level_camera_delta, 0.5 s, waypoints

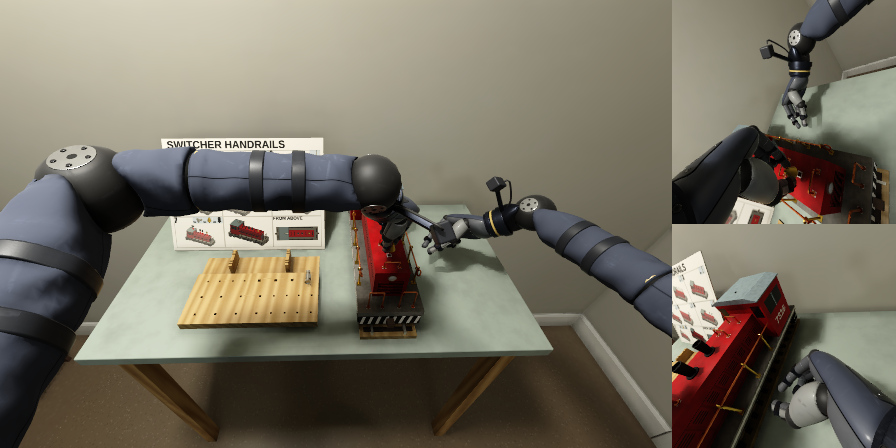R 228 490 485, -74 59 -31, -17 29 94, 4, tips 15 32 125, 16 60 125, 6 43 74, -10 40 66, -21 39 59. L 108 388 394, -9 99 11, -66 2 -75, 4, tips 15 -32 124, 16 -59 126, 6 -44 68, -10 -41 60, -21 -41 55. Base. Camera 1377, 0 65 76, 100 0 0

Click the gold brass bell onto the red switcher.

R500500500t500500499i500500500m500500499r500500500l500500500 L499504500500500500496t501495499i501505498m500500499r500500500l500500500 B500500500
